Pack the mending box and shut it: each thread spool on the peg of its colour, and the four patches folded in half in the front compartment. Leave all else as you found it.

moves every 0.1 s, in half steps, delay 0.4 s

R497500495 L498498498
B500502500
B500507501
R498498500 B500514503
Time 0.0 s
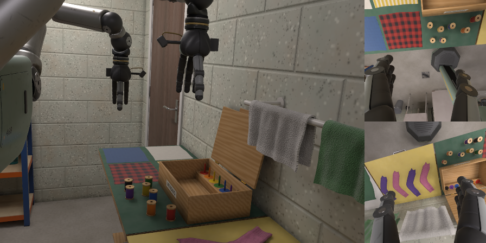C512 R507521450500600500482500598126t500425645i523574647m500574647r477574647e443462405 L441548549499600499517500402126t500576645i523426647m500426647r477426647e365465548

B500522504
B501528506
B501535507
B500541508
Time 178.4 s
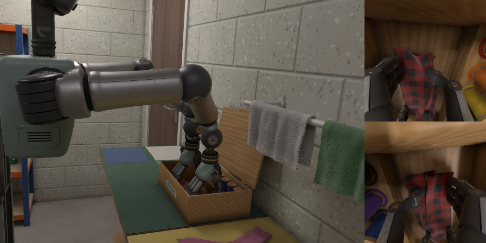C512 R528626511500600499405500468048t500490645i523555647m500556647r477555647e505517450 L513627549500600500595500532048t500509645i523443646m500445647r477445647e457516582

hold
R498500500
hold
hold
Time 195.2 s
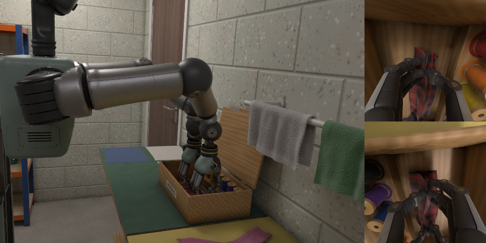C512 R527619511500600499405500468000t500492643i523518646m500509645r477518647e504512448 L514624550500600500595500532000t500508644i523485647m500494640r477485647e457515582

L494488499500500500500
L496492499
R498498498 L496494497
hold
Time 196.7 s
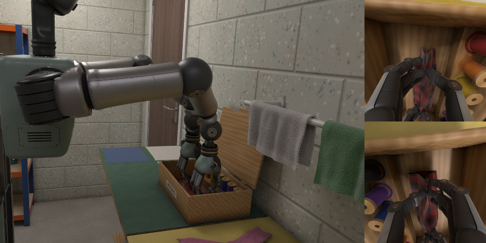C512 R527618510500600499405500468000t500492643i523518646m500509645r477518647e504512447 L513619549500600500595500532000t500508644i523485647m500494639r477485647e455512584

R494476497 L494478497
R494474497 L496476499
R494474499 L496476499
R496476497 L496478497
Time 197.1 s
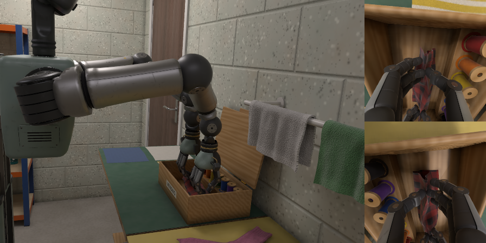C512 R526614510500600500405500467000t500492643i523518646m500509645r477518647e504509446 L512615549500600500595500532000t500508644i523485647m500494639r477485647e454509584

R496476497 L496478497
R496478497502500500500 L496480497
R494480499 L496482499
R494486499 L496486499
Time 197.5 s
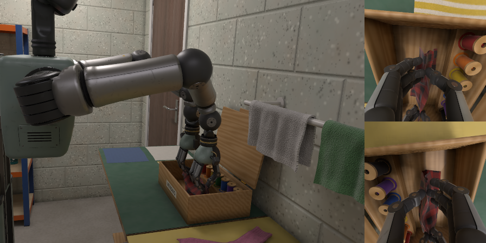C512 R525609510500600500405500468000t500492643i523518646m500509645r477518647e504506445 L512610549500600500595500532000t500508644i523485647m500494639r477485647e453507585

R496490499 L496490499
hold
hold
hold
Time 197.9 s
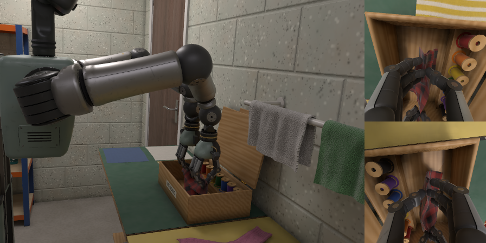C512 R525605510500600500405500468000t500492643i523518646m500509645r477518647e503504444 L512607549500600500595500532000t500508644i523485647m500494639r477485647e452505585

R500502498 L500502498
R502506498 L500506498
R506510501 L502510500
R510514504 L506514501
R510520504500502500500 L506520501
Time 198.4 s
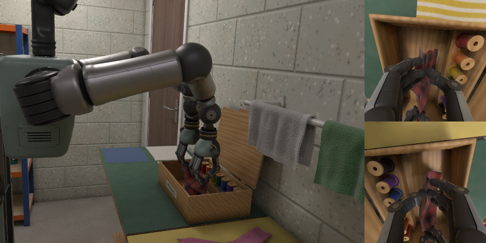C512 R525604510500600500405500468000t500492643i523518646m500509645r477518647e503504444 L511606549500600500595500532000t500508644i523485647m500494639r477485647e452505585

R510526502 L502526500
R506528499 L496526497
R500526498 L489526494
R496524497 L485524493500500500500
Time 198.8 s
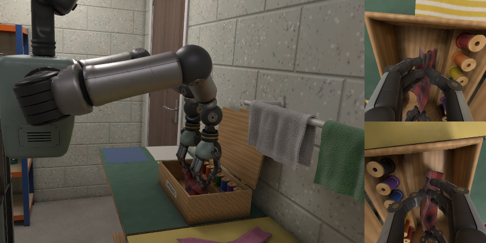C512 R527607511500600500405500468000t500492643i523518646m500509645r477518647e504506445 L513609549500600500595500532000t500508644i523485647m500494639r477485647e453507584

R492522497 L481524495e505510497
R492520497 L481520495
R492516497 L485514493
R494510497 L489510496
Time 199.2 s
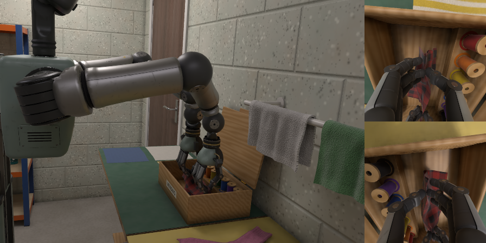C512 R528613511500600500405500468000t500492643i523518646m500509645r477518647e504510446 L512615549500600500595500532000t500508644i523485647m500494639r477485647e454510584

R496506497 L492506497
L494502497
R496500499
L498498500
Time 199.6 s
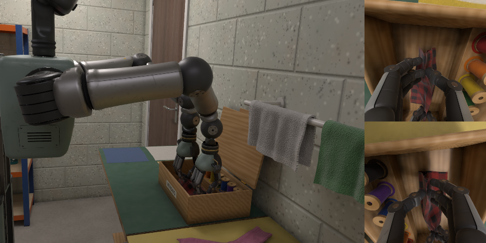C512 R527618510500600500405500468000t500492643i523518646m500509645r477518647e505512446 L509619548500600500595500532000t500508644i523485647m500494639r477485647e454511585

hold
Lt500503500i500495500m500504500r500496500
Lt500508500m500491504r500495500
Lt500508500i500494500m500491504r500494500
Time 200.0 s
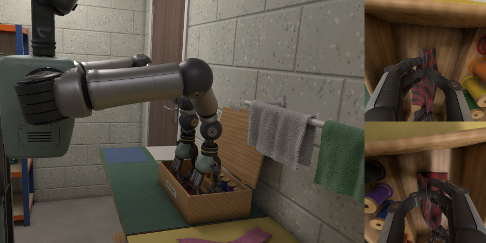C512 R526618510500600500405500468000t500492643i523518646m500509645r477518647e505513446 L508620548500600500595500532000t500508644i523485647m500494639r477485647e454512585

Lt500509500i500494500r500494500
Lt500509501i500493501m500491503r500493501
Li500493501m500491503r500493501
Li500493500m500491502r500493500
Li500494500m500491502r500494500
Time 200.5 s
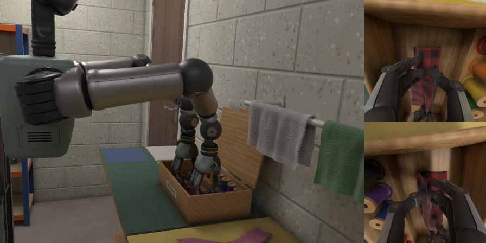C512 R526618510500600500405500468000t500492643i523518646m500509645r477518647e505513446 L508620548500600500595500532010t500515644i523480647m500488642r477480647e454512585

Li500494500m500490502r500494500
Li500493500m500491502r500493500
Li500493500m500492501r500493500
Li500493500m500493500r500493500
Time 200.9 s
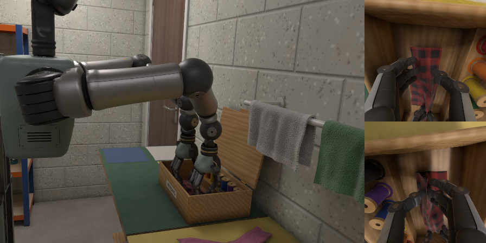C512 R526618510500600500405500468000t500492643i523518646m500509645r477518647e505513446 L508620548500600500595500532026t500522645i523472647m500478645r477472647e454512585

Li500493500m500494500r500494500
Li500495499m500494499r500496499
R498498498 L500500500m500494499
L502500502
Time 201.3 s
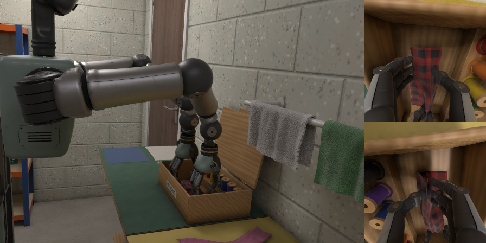C512 R526618510500600500405500468000t500492643i523518646m500509645r477518647e505513446 L508620548500600500595500532037t500522645i523465647m500468647r477464647e454512585

L503500507r500499500
L504500511m500499500
L507502515
L511502518
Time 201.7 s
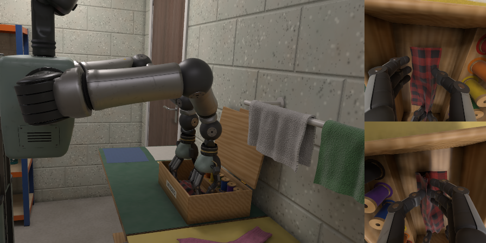C512 R526618510500600500405500468000t500492643i523518646m500509645r477518647e505513446 L508620548500600500595500532044t500522645i523459646m500461647r477460647e454512585

L511502516
L510502514
L506502511
L503500507
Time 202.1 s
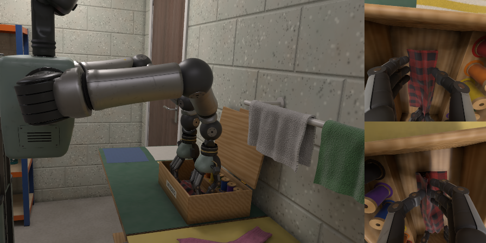C512 R526618510500600500405500468000t500492643i523518646m500509645r477518647e505513446 L510621551500600500595500532046t500522645i523459646m500459646r477459647e454512585

hold
L500498500
hold
hold
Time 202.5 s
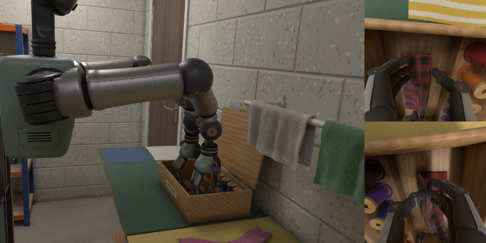C512 R526618510500600500405500468000t500492643i523518646m500509645r477518647e505513446 L512621554500600500595500532046t500522645i523459646m500459646r477459647e454513585

Lt500496500i500495500m500495500r500495500
Lt500492500i500490500m500490500r500490500
Lt500492500i500490500m500490500r500490500
Lt500491499i500491499m500490499r500490499
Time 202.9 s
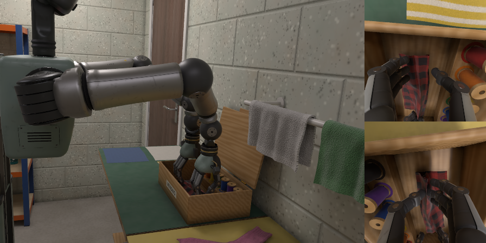C512 R526618510500600500405500468000t500492643i523518646m500509645r477518647e505513446 L513621554500600500595500532046t500522645i523459646m500459646r477459647e454513585

Lt500491499i500493500m500492500r500492500
Li500494500m500494500r500494500
Lm500496500r500495500
Li500496500m500496500r500495500
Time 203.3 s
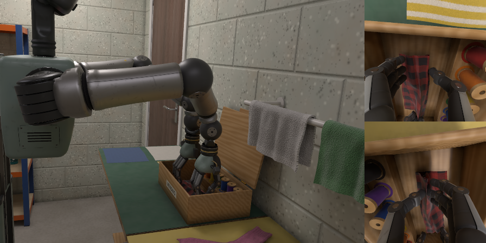C512 R526618510500600500405500468000t500492643i523518646m500509645r477518647e505513446 L513621554500600500595500532048t500515645i523449646m500449646r477449647e454513585

Li500496500m500496500
Lr500496500
Li500497500m500497500
Li500497500m500497500
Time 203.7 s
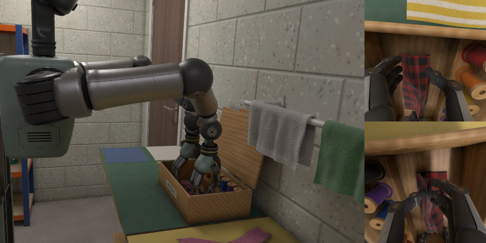C512 R526618510500600500405500468000t500492643i523518646m500509645r477518647e505513446 L513621554500600500595500532049t500508644i523442646m500442646r477441647e454513585

Lt500502501i500507501m500507501r500505501
Li500510502m500510502r500510502
Li500510502m500510502r500510502
Li500510501m500510501r500510501
Li500510501m500510501r500510501
Li500510500m500510500r500510500
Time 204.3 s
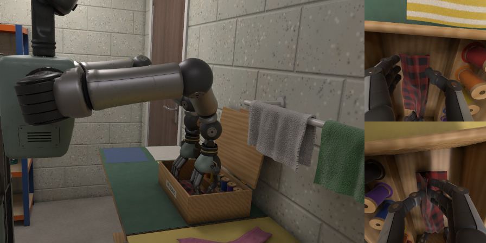C512 R526618510500600500405500468000t500492643i523518646m500509645r477518647e505513446 L513621554500600500595500532047t500509645i523444647m500444647r477442648e454513585

Li500509500m500508500r500509500
Lm500506500r500507500
Li500505499m500505499r500505499
Lr500504499
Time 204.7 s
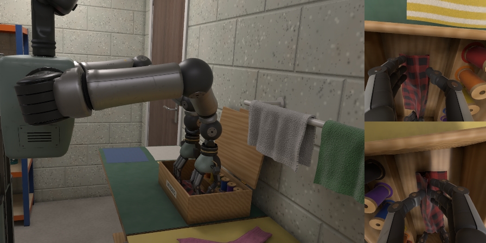C512 R526618510500600500405500468000t500492643i523518646m500509645r477518647e505513446 L513621554500600500595500532037t500510645i523456649m500456649r477455649e454513585

Li500503499m500503499r500503499
Li500503499m500503499r500503499
Lr500503499
Lm500502499
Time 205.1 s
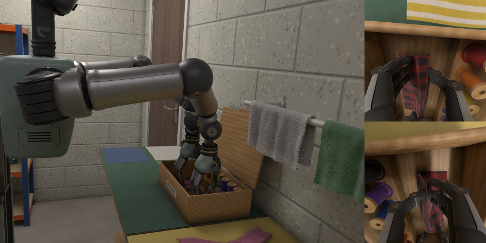C512 R526618510500600500405500468000t500492643i523518646m500509645r477518647e505513446 L513621554500600500595500532029t500510645i523464647m500464647r477464648e454513585

L498500498
L499502496
L499506494
L499508494
L501512494
L501514494
L501514496
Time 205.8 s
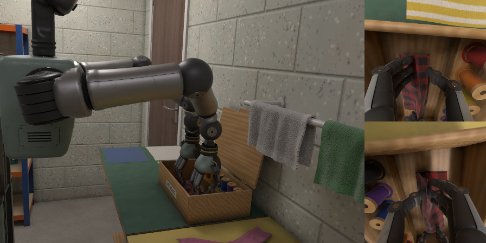C512 R526618510500600500405500468000t500492643i523518646m500509645r477518647e505513446 L513622554500600500595500532027t500510645i523465647m500466647r477465647e454514585

L498510498
L496508499
L498506500
hold
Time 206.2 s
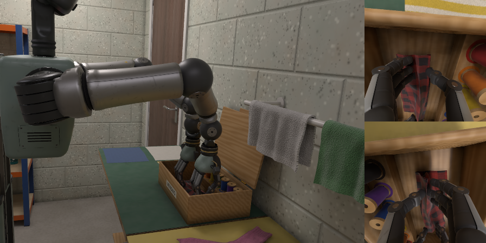C512 R526618510500600500405500468000t500492643i523518646m500509645r477518647e505513446 L513625553500600500595500532027t500510645i523465647m500466647r477466647e456516584

hold
hold
L496496497
L494494497
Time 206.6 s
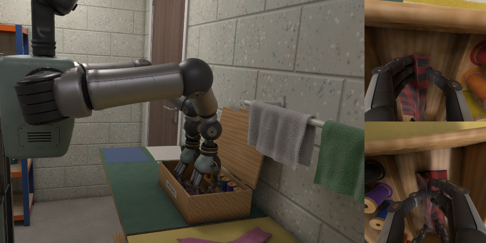C512 R526618510500600500405500468000t500492643i523518646m500509645r477518647e505513446 L513627553500600500595500532026t500510645i523465647m500466646r477466647e456517584

hold
hold
hold
Lt500491496i500506501m500504502r500505501
Lt500491495i500505501m500509498
